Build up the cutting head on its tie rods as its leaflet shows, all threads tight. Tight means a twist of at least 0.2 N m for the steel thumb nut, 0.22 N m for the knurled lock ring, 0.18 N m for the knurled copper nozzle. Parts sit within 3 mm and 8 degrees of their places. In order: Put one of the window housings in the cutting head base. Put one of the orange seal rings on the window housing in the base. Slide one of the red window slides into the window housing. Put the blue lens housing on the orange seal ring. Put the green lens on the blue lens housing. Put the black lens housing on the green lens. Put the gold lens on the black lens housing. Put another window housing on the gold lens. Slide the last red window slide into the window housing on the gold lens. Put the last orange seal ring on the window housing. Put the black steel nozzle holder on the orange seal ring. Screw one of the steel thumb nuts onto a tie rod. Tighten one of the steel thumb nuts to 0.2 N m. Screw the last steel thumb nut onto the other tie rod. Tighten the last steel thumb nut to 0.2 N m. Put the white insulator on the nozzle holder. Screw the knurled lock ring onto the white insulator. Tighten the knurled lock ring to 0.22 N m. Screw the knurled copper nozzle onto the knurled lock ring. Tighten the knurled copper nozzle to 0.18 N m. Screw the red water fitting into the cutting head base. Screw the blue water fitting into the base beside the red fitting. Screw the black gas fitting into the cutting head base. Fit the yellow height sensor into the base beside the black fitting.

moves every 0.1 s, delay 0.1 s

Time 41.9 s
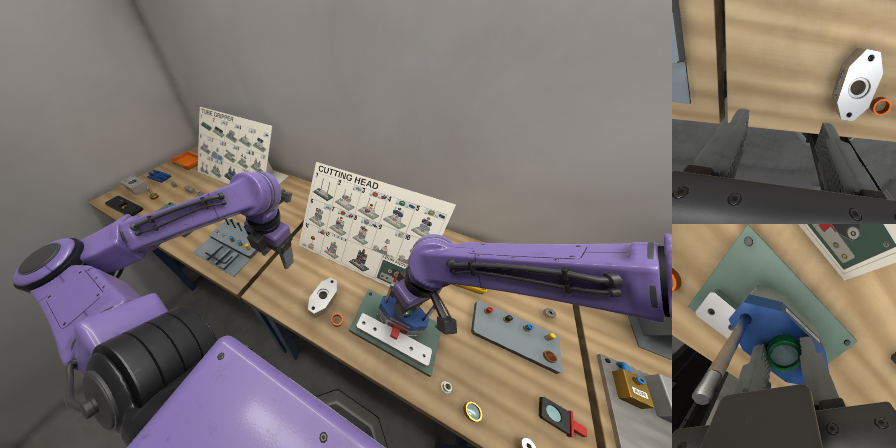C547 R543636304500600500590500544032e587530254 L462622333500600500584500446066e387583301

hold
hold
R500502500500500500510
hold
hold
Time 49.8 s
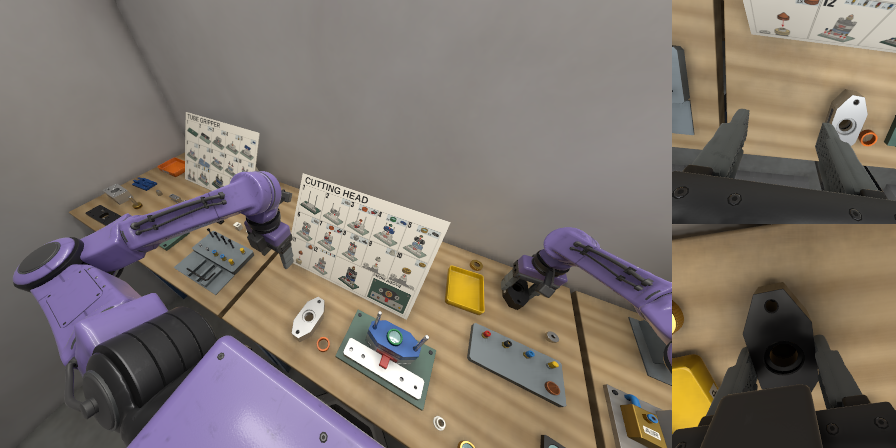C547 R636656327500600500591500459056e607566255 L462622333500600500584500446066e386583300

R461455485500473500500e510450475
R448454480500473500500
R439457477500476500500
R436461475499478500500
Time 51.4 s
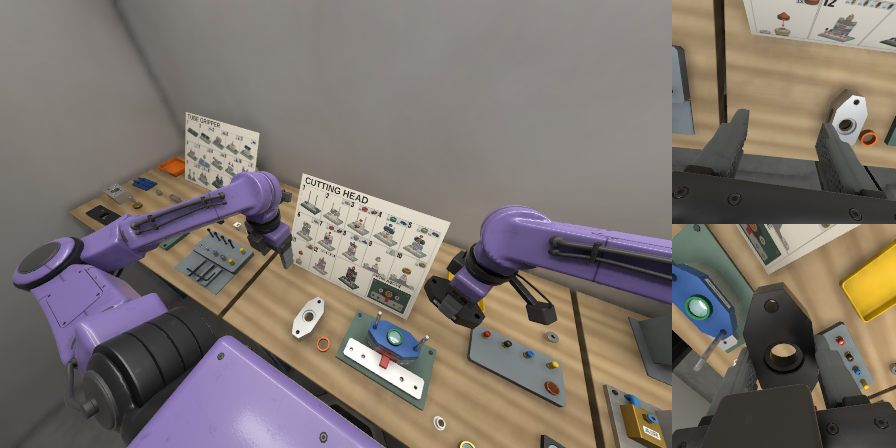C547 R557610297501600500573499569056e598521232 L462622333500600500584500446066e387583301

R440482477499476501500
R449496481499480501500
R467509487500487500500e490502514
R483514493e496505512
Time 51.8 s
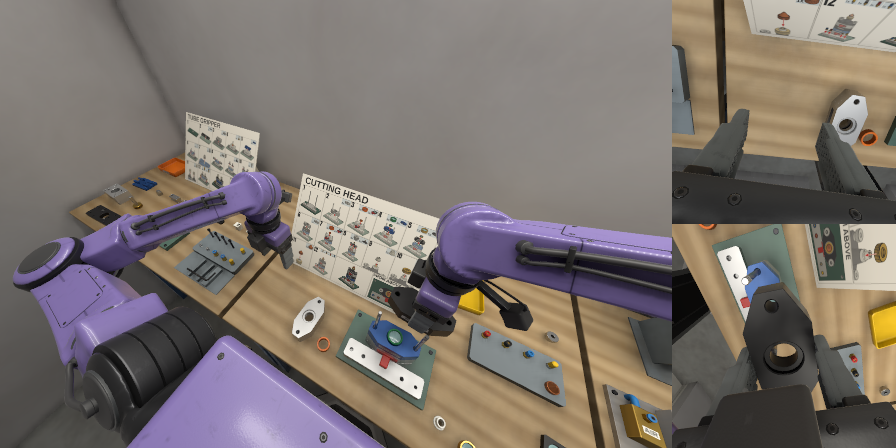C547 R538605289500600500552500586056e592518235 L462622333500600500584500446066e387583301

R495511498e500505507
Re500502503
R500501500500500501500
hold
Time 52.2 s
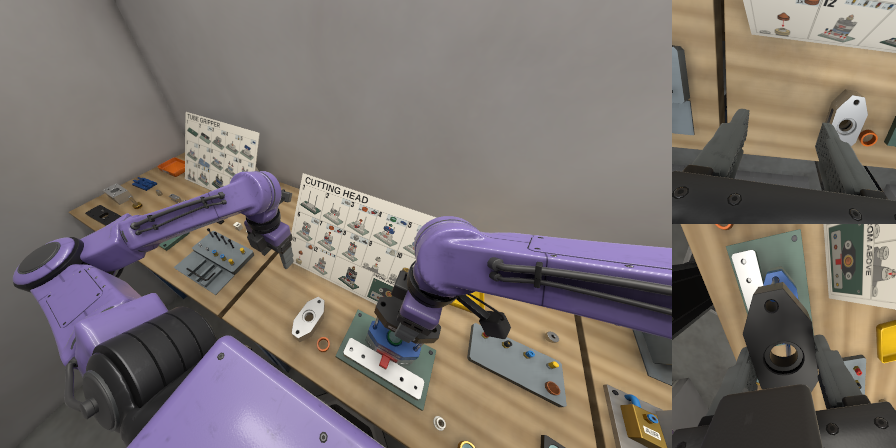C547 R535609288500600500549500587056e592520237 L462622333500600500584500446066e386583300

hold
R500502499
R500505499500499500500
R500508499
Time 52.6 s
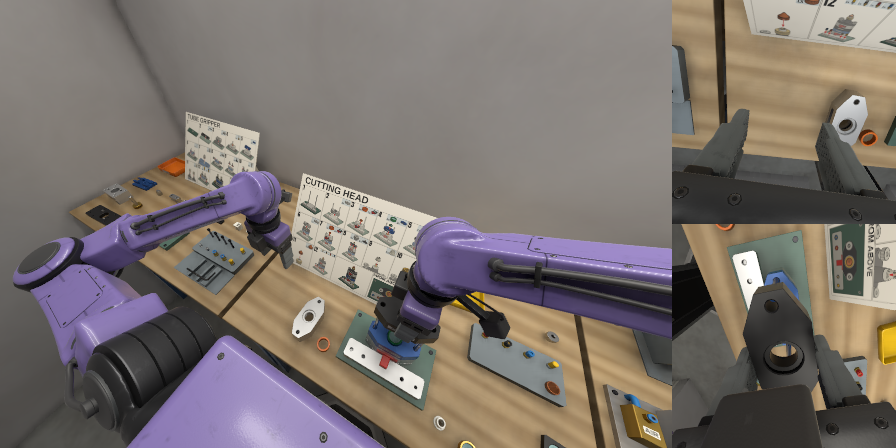C547 R535609288500600500549500587056e592520237 L462622333500600500584500446066e387583300

R500509499
R500514499
R500521499
R500532499
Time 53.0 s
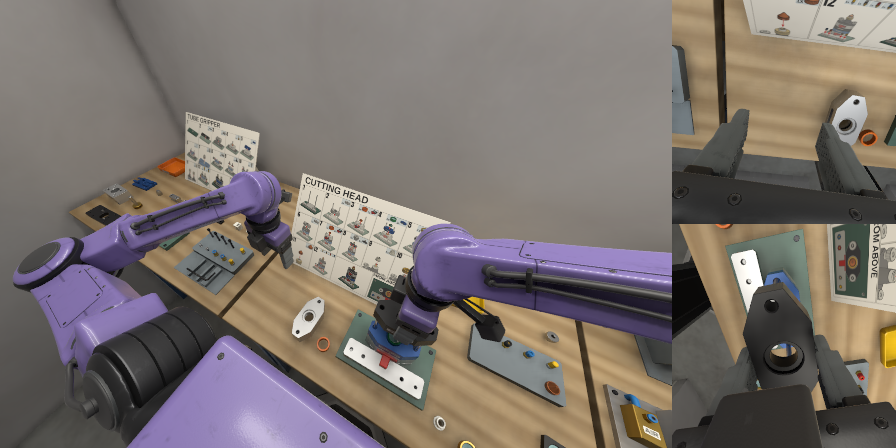C547 R535613288500600500548500588056e591521240 L462622333500600500584500446066e387583301

R500541500
R500543500
R500539500e495514521
R500527500
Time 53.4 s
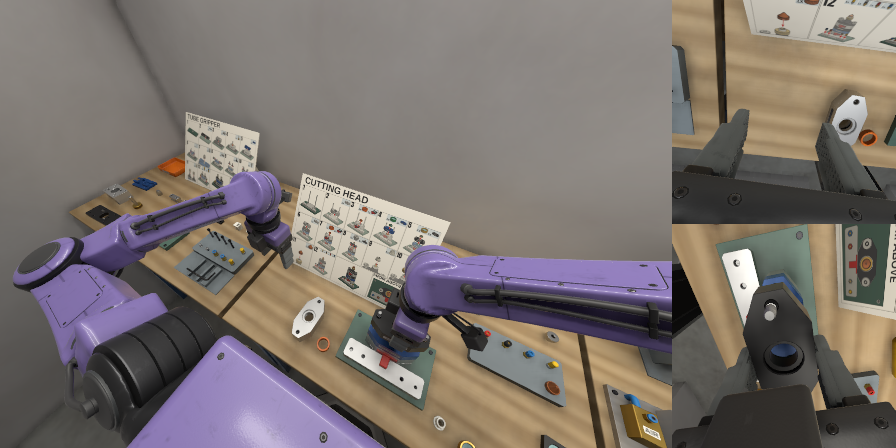C547 R535627288500600500548500588056e589525247 L462622333500600500584500446066e387583301

R500517500
R500508500
hold
hold
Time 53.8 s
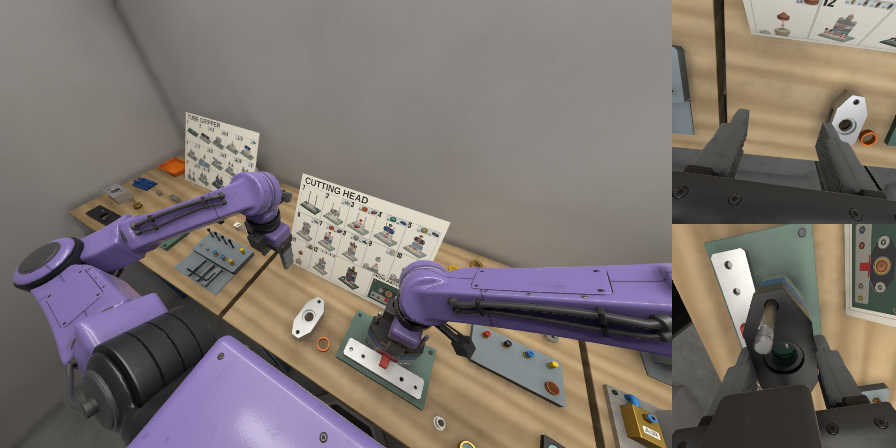C547 R535633288500600500548500588056e589527249 L462622333500600500584500446066e387583301

hold
R500502500500500500510
hold
hold
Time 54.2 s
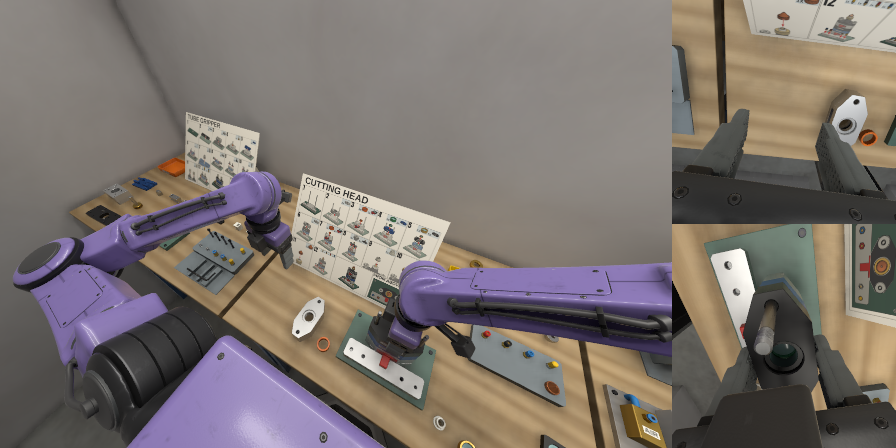C547 R535633288500600500548500588066e588527250 L462622333500600500584500446066e387583301

hold
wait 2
R500493499
R501486499
R505473498
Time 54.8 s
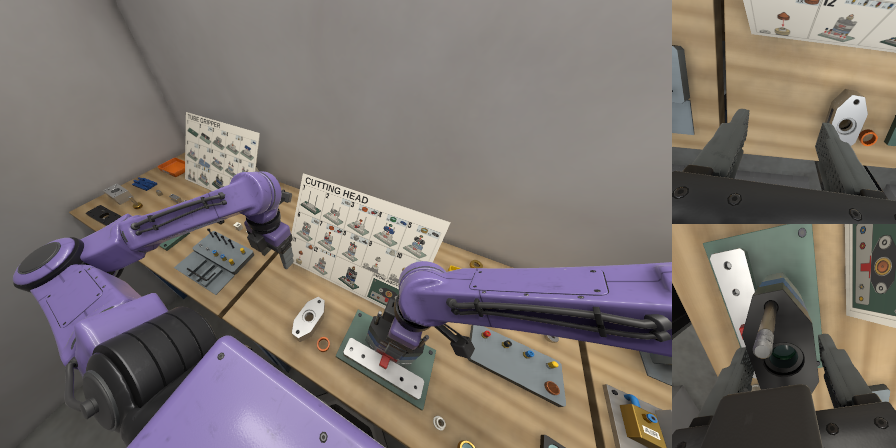C547 R535633288500600500548500588066e589526248 L462622333500600500584500446066e387583300

R514466495500499500500
R533473488500497500500e531495464
R552488480500495500500e544505456
R566505475499494500500e551514452
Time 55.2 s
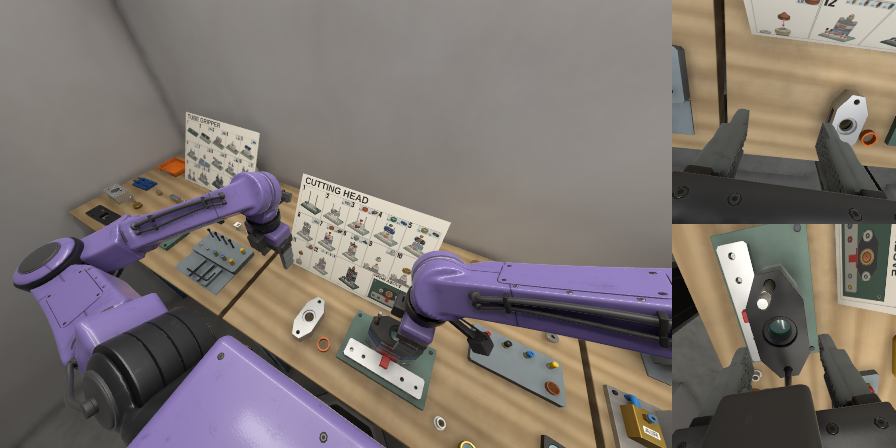C547 R541623286500600500547500588066e598524238 L462622333500600500584500446066e387583300

R570516473499493500486e549520451
R563531476499493500500e542526462
R552544480500492499500e534530477
R535554486500493499500e523530497
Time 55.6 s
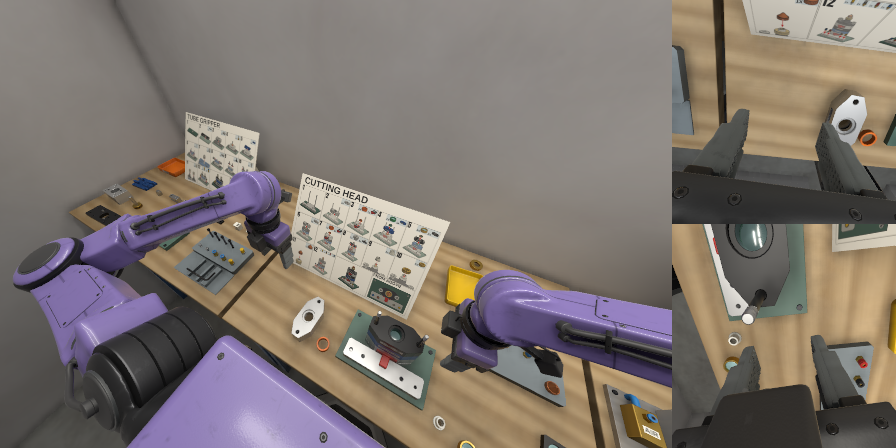C547 R563629278499600500540500592052e612532224 L462622333500600500584500446066e386583301

R521554491500494499500e514527511
R510544495499496499500e506521517
R505531498500497499500
R502517499
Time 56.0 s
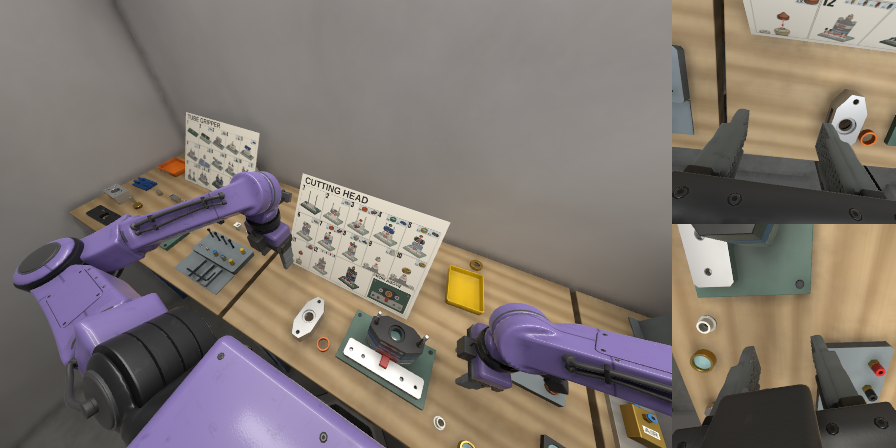C547 R570646275499600500533501594052e616540227 L462622333500600500584500446066e386583300

hold
hold
hold
B499500500
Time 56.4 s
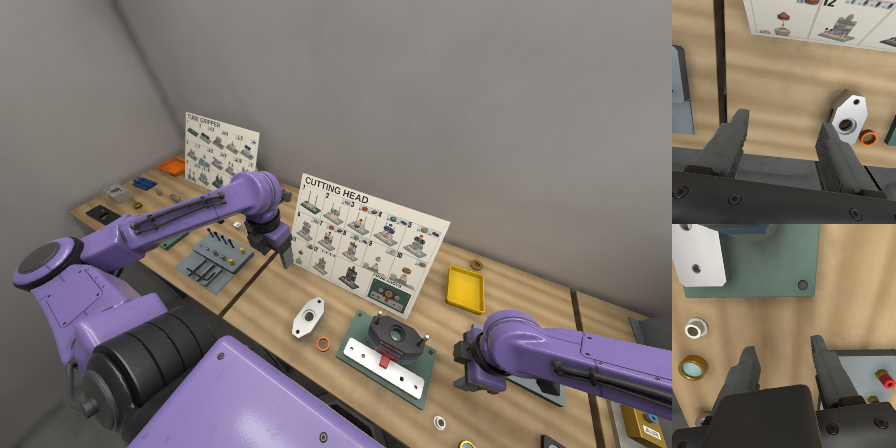C547 R571649275500600500533500595052e617541228 L462622333500600500584500446066e387583301

R500500500 B491500500
B476500500
B460500500
B448500500
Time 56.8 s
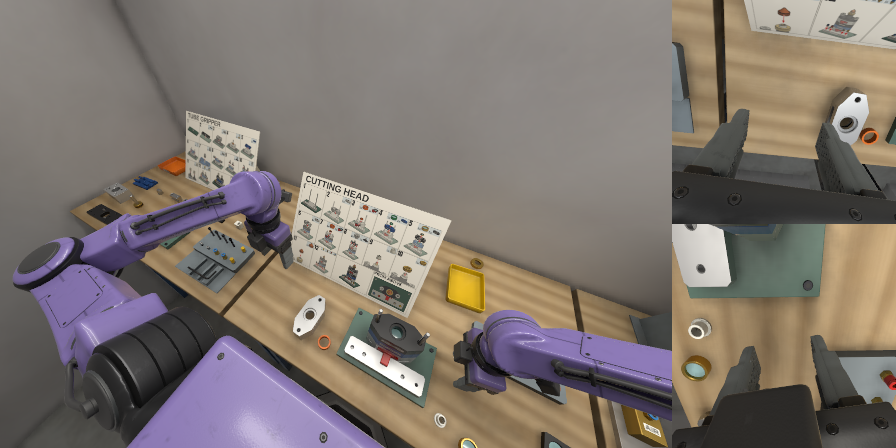C548 R570649274500600499533501595052e614541224 L462622332499600499584500446066e384582296

B443500501
B445500501
B455500501
B470500500
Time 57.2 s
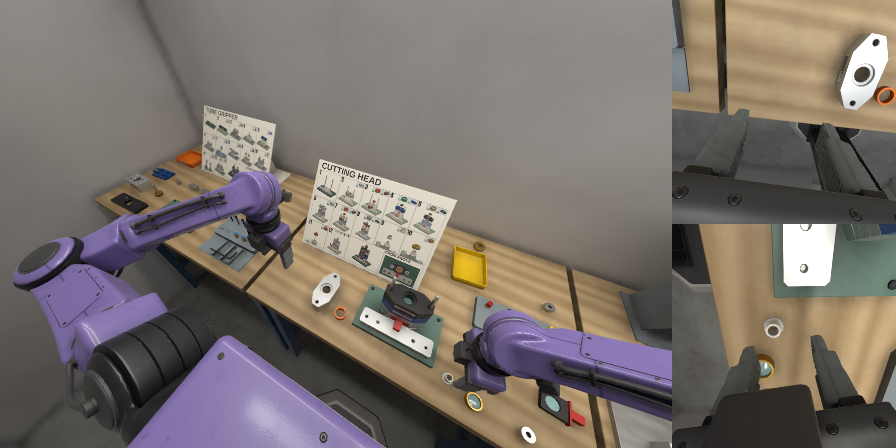C547 R571648275500600501533499595052e616541228 L463621333500600501584500446066e386583300

B487500500
hold
hold
hold
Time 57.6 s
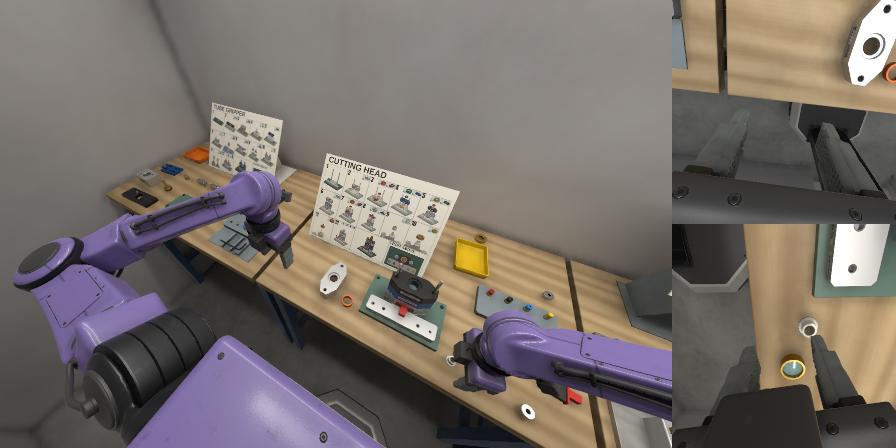C547 R570649275500600500533500595052e617541228 L462622333500600500584500446066e387583301

hold
hold
hold
hold
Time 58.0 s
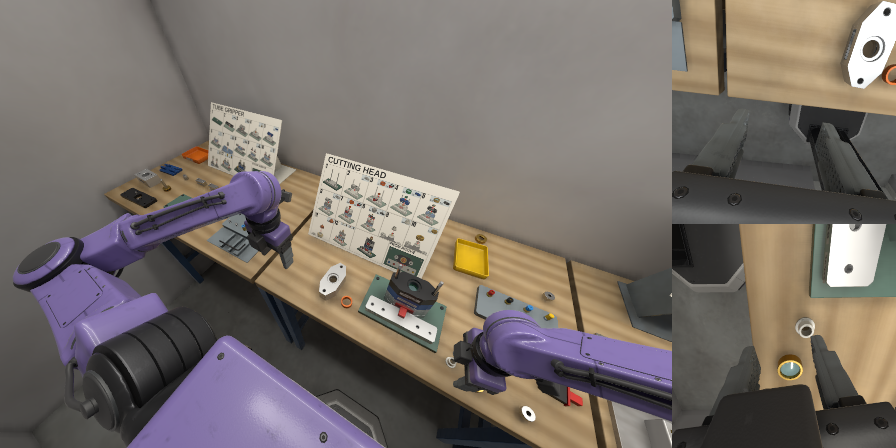C547 R571648275500600500533500595052e617541229 L462622333500600500584500446066e387583301

hold
hold
hold
R505502497500497500500
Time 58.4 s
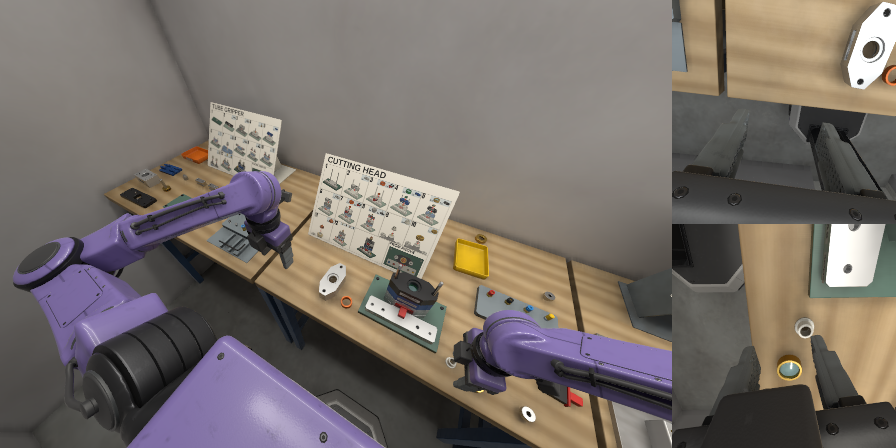C547 R570649275500600500533500595052e616541228 L462622333500600500584500446066e387583300

R512505495500493500500
R523510491500486500500
R530513488500481500500
R529512487500482500500
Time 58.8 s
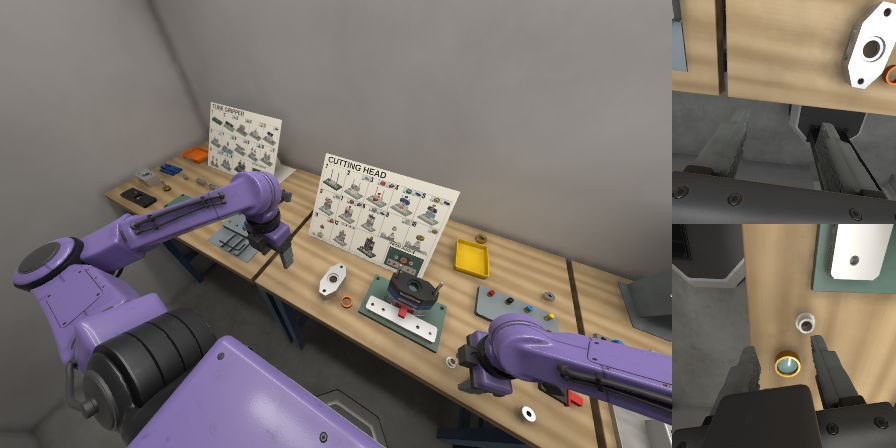C547 R575651273500600500523500597052e620544223 L462622333500600500584500446066e387583300

R523509490500486500500e511513478
R513505494500492499500e507509486
Re503506495
hold
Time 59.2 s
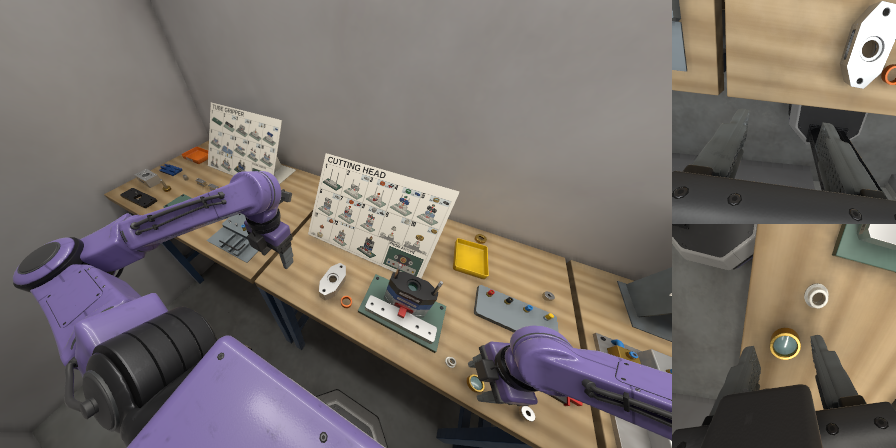C547 R582654270500600500508500600052e623547217 L462622333500600500584500446066e386583301

R500500500500500500500
R500500500
hold
R500501500
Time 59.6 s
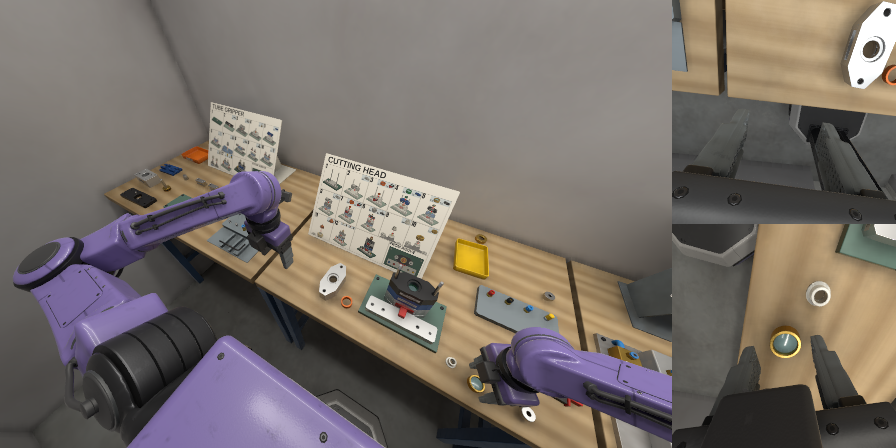C547 R583654270500600500507500600052e623547217 L462622333500600500584500446066e387583301

R501506501
R502512501
R502517501
R501517500
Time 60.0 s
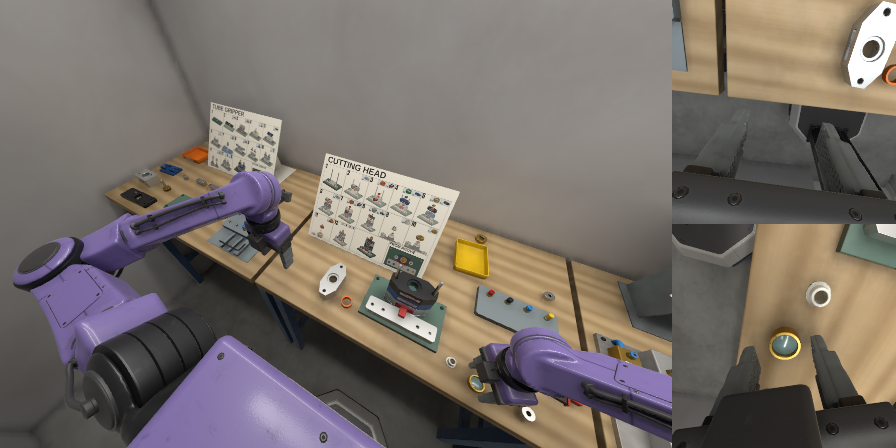C547 R583656270500600500507500600052e623549219 L462622333500600500584500446066e387583301

R500512500
R500506500
hold
R500500500500500500469
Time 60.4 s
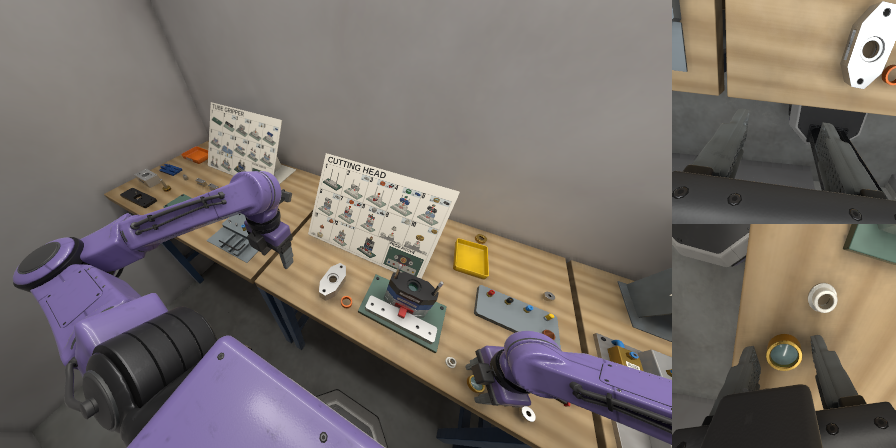C547 R583660270500600500507500600052e623550221 L462622333500600500584500446066e387583301

hold
hold
hold
hold
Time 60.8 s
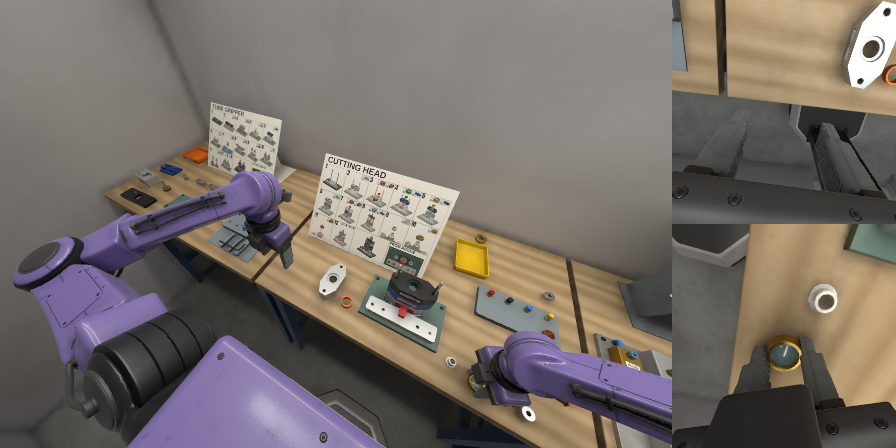C547 R583660270500600500507500600032e623550221 L462622333500600500584500446066e387583301

hold
R499494500 L504503500
R498486502 L510507501
R494471507500499500500 L522514502
R489458514500498500500e493480496 L533521503
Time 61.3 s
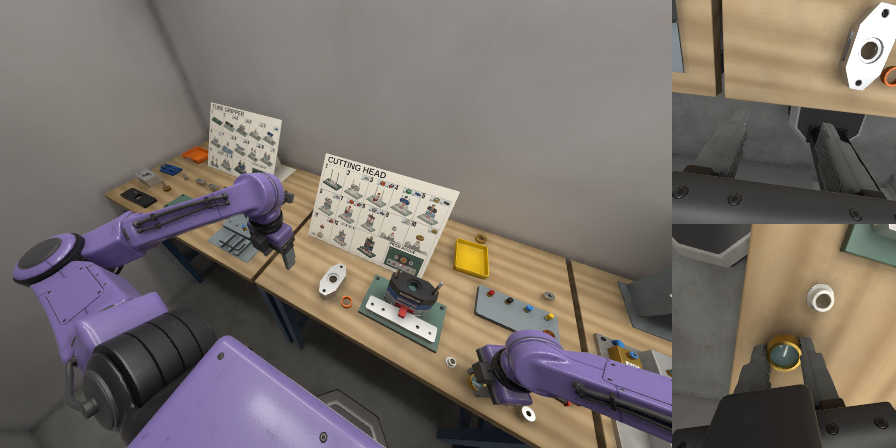C547 R582656271500600500507500600032e623548220 L465624333500600500584500446066e388579303

R483445521500497500500e488474499 L545529505
R479438525500497500500e485471501 L553535506500500499510
R477433528500497500500e482469504 L558538506
R476431529499497501500 L560539506
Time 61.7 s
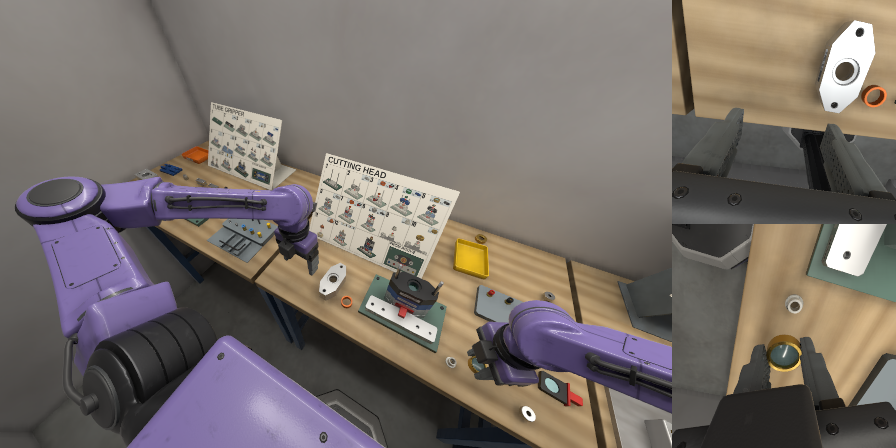C547 R576636278501600501504499600032e618538220 L481634335498600499585501447076e403556318

R475432531499496501500 L555537504e567485538
R473434533 L546534503
R470439539500496500500 L531528501
R467446546500496500500 L517521501
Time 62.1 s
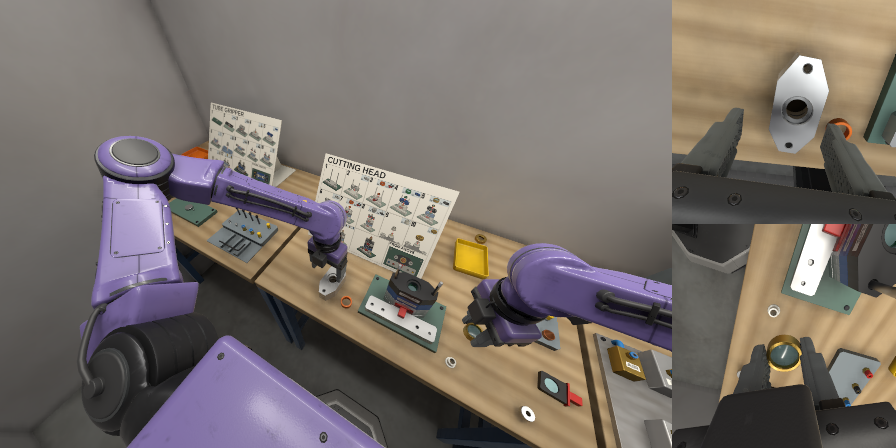C547 R568614289500600500500500600032e609528224 L497646336499600500584501446076e424552329

R463460554500495500500e467488543 L506512500
R462477559500496501500e466498551 L502505500
R465506556501495501500e469511555
R471531549501495501500e474520552
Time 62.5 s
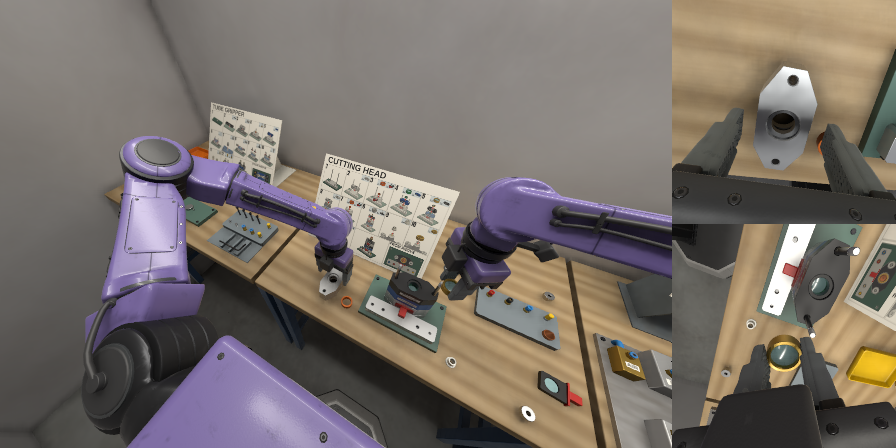C547 R556604308500600499494501600032e598526240 L499649336500600500584500446076e427553330

R480550534e484526543
R489555520501497500500e492526532
R496546508
R499533502 L500500499
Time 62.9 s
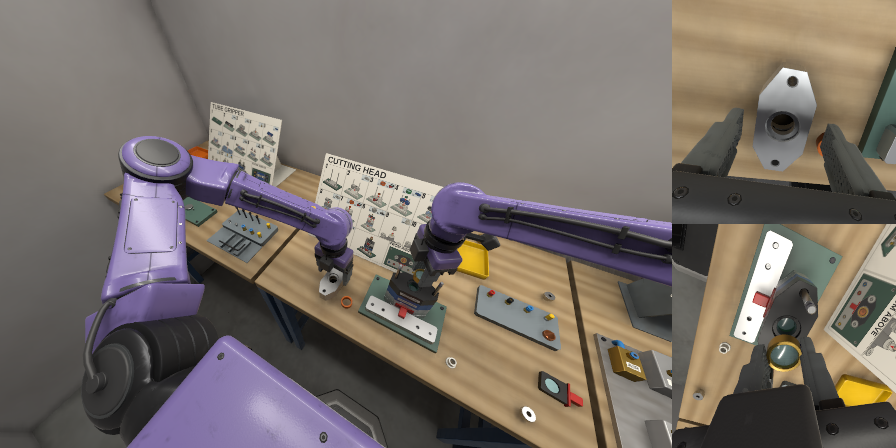C547 R550620317500600499490501600032e593534252 L499649336500600500584500446076e426553330

R500518500
hold
hold
hold
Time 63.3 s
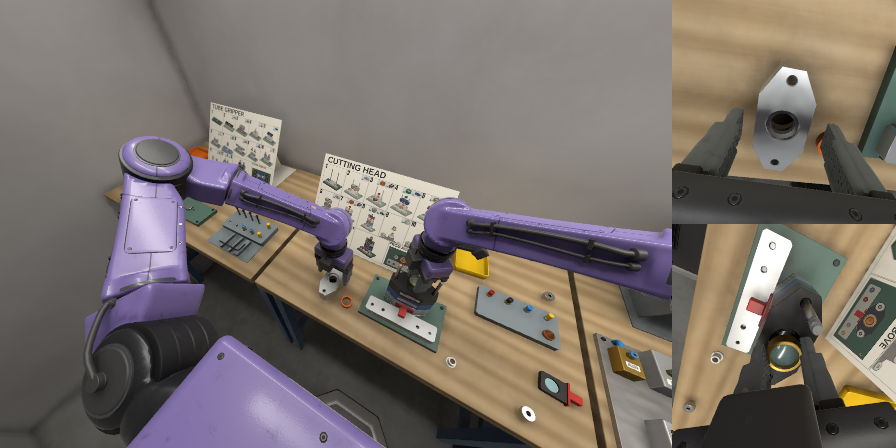C547 R550625317500600500490500600032e593536254 L499649336500600500584500446076e426553330

R501500500
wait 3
R501500500
hold
hold
R500503500 L500506501
R499506500 L501512502501501500500
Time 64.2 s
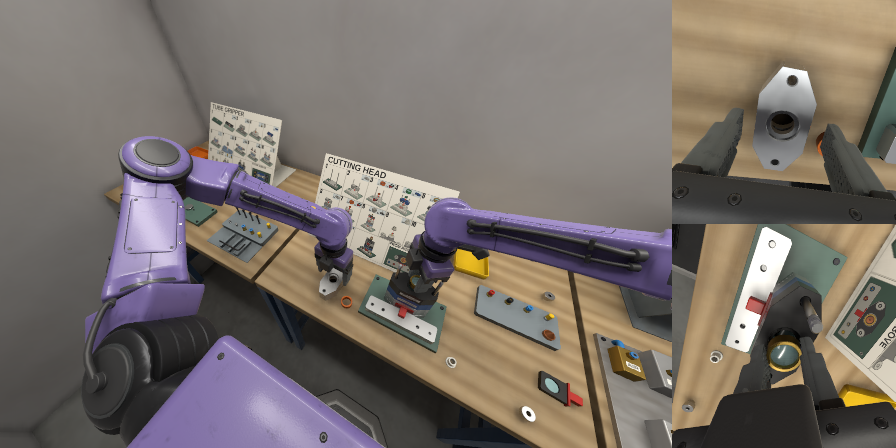C547 R550625317500600500490500600032e594536254 L499650336500600500584500446076e426553330

R499508500 L501518502
R499508501 L500518501
R500507500 L500513501500500500500
R500506500
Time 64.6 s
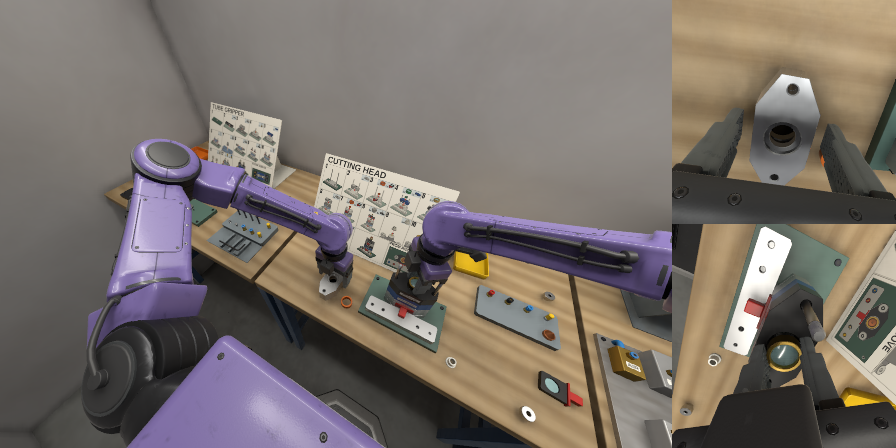C547 R550628317500600500490500600032e593537255 L499655337500600500584500446076e428555332

L500502500
R500503500
hold
L500500499500500500468
hold
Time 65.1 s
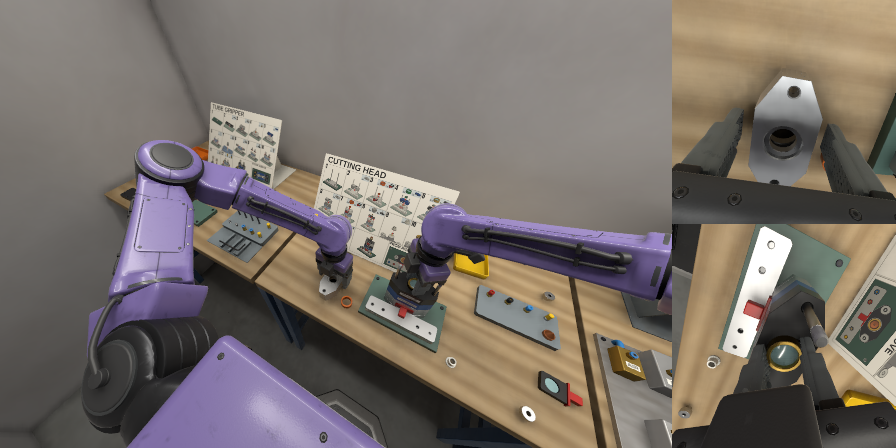C547 R550629317500600500490500600032e593537255 L499656337500600500584500446076e429556332

hold
hold
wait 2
R500501500500500500510
hold
